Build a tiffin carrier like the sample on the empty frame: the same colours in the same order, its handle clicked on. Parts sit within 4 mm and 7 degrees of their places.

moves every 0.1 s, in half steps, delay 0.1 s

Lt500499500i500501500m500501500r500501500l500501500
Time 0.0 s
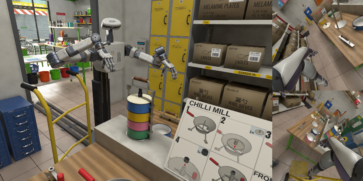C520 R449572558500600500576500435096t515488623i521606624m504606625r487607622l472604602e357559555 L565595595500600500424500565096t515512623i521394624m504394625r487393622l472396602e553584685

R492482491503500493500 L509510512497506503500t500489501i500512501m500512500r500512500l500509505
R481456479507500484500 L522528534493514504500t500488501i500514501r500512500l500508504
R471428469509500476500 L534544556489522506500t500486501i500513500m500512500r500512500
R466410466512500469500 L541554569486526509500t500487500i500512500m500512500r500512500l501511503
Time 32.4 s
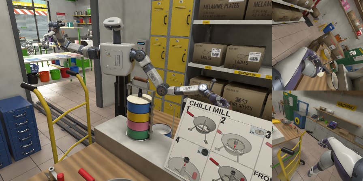C520 R342540584530591471470480407096t515488623i521606624m504606625r487607622l472604602e326548689 L648618503481518403408461511016t516468624i521438626m504438625r488444622l473443609e563618591

L545442472523490524500
L518438472525482513500
L491436469525476503500
L466432466523472495500
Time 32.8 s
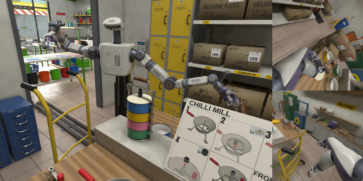C520 R342540584530591471470480407096t515488623i521606624m504606625r487607622l472604602e326548689 L654606497489533406413451492016t516468624i521438626m504438625r488444622l473443609e571605585

L447434464523470491500
L439438462523470491500
L437454464523472491500
L441472464522472489500
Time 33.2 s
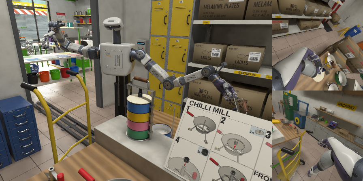C520 R342540584530591471470480407096t515488623i521606624m504606625r487607622l472604602e326548689 L643594491512549413415460466016t516468624i521438626m504438625r488444622l473443609e568603578

L446500467515474484500
L452530467503478477500
L457562470494482471500e464552512
L466584473491484467500
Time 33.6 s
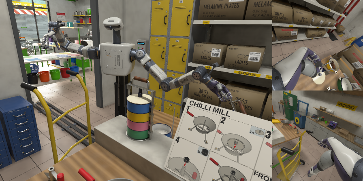C520 R342540584530591471470480407096t515488623i521606624m504606625r487607622l472604602e326548689 L635597485531551420417473451016t516468624i521438626m504438625r488444622l473443609e564605575

L470598476493484467500
L472604475493482469500
L475596479494484471500
L478580482495488475500
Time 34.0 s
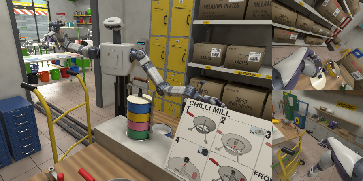C520 R342540584530591471470480407096t515488623i521606624m504606625r487607622l472604602e326548689 L629619479553536423420492441016t516468624i521438626m504438625r488444622l473443609e553617576

L485552489494492483500
L493522495496496493500
hold
hold
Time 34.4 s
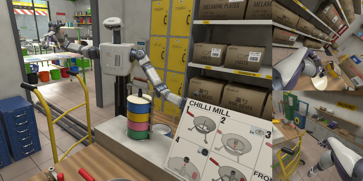C520 R342540584530591471470480407096t515488623i521606624m504606625r487607622l472604602e326548689 L627626478558530424421496439016t516468624i521438626m504438625r488444622l473443609e550618575

L500498500
hold
hold
hold
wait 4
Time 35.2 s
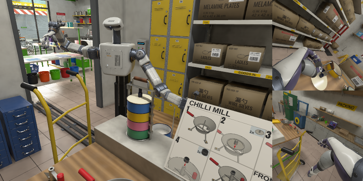C520 R342540584530591471470480407096t515488623i521606624m504606625r487607622l472604602e327548689 L627626478558530424421496438016t516468624i521438626m504438625r488444622l473443609e550618575

hold
Lt503468486i499522491
hold
L500502500500500498500
L503508495501500496500
L504516491505500495500
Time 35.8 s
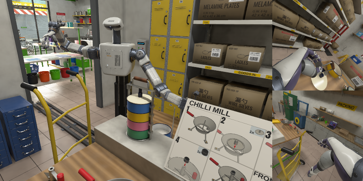C520 R342540584530591471470480407096t515488623i521606624m504606625r487607622l472604602e326548689 L627626478558530424421497438016t516469624i523438626m504437625r488444622l473443609e550617574

L506522489505500493500
L504524489505500493500i496522490
L501522496505500497500
L495520503504500501500
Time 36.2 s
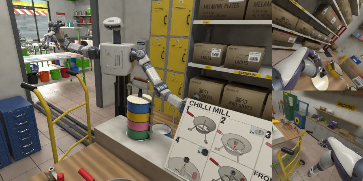C520 R342540584530591471470480407096t515488623i521606624m504606625r487607622l472604602e327548689 L629631476559530426421503438016t516468624i519438626m504438625r488444622l473443609e550615572

L491520508505500503500i502522491m501510496
L490522512505500505500
L492522512505500505500
L492524512507500505500
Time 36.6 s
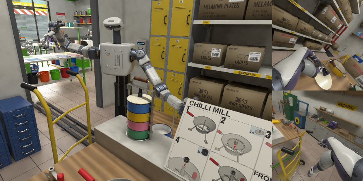C520 R342540584530591471470480407096t515488623i521606624m504606625r487607622l472604602e327548689 L627634477559534426421503438015t516469624i517438625m504439625r488444622l473443609e549617573

L492522510507500505500t502468486
L491522508505500505500e502504508
L491522508505500505500e502504508
L492520510507500503500e500508508
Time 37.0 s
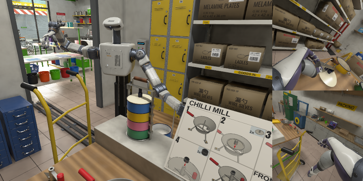C520 R342540584530591471470480407096t515488623i521606624m504606625r487607622l472604602e327547689 L625640479558539428421503439016t516468624i517438625m505438626r488444622l473443609e549619575

L486514513505500503500
L483508516
L479502519t501468486
L479498519
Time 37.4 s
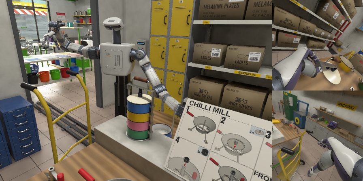C520 R342540584530591471470480407096t515488623i521606624m504606625r487607622l472604602e326548689 L622642482557541429421503439016t516468624i517438625m505438626r488444622l473443609e548622579

L478496519
L478498519
L476498522
L472498524
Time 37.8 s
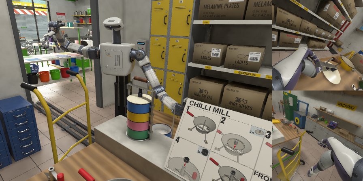C520 R342540584530591471470480407096t515488623i521606624m504606625r487607622l472604602e326548689 L618642486557542429421503439016t514468624i517438625m505438626r488444622l473443609e547625583

L464500532
L461500537
L457500540
L459500539e488520541
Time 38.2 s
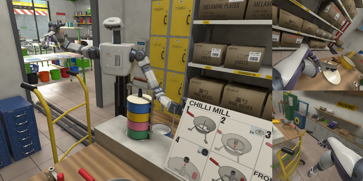C520 R342540584530591471470480407096t515488623i521606624m504606625r487607622l472604602e326548689 L610642493557542429421503439016t514468624i517438625m505438626r488444622l473443609e544631593

L459500537e490518541
L459500537e488518539
L457502538e484518540
L457500540
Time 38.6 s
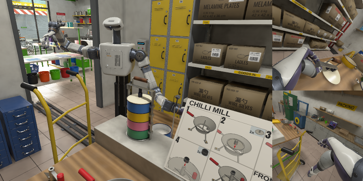C520 R342540584530591471470480407096t515488623i521606624m504606625r487607622l472604602e326548689 L602642501557542429421503439016t514468624i517438625m505438626r488444622l473443609e541635601

L457500538
L457500540
L459500539
L459500539
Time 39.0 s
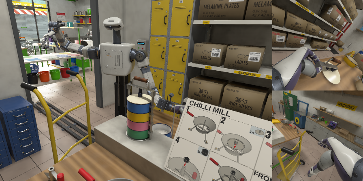C520 R342540584530591471470480407096t515488623i521606624m504606625r487607622l472604602e327548689 L593642510557542429421503439016t514468624i517438625m505438626r488444622l473443609e537638610

L457500538e485508536
L457500538e485508536
L459500537e483506536
L459502539e481506537
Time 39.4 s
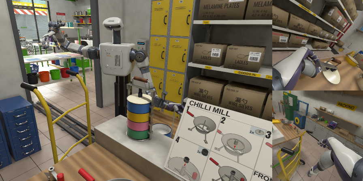C520 R342540584530591471470480407096t515488623i521606624m504606625r487607622l472604602e327548689 L584642518557542429421503439016t514468624i517438625m505438626r488444622l473443609e533640617

L457500540e479506537
L457500540e481504537
L457500538e497498535
L459500537e511494534
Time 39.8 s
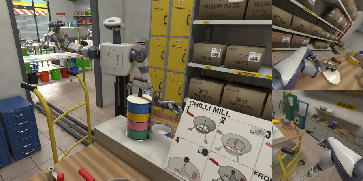C520 R342540584530591471470480407096t515488623i521606624m504606625r487607622l472604602e327548689 L576642526557542429421503439016t514468624i517438625m505438626r488444622l473443609e530640626

L459500537e507496533
L459500539e491498533
L459500537e482500532
L462500535e482500530
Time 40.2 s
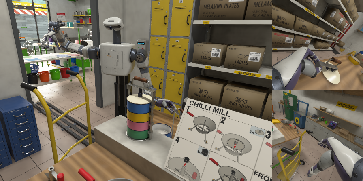C520 R342540584530591471470480407096t515488623i521606624m504606625r487607622l472604602e327548689 L567642534557542429421503439016t514468624i517438625m505438626r488444622l473443609e530640633

L478500521e490500519
L493502508
hold
hold
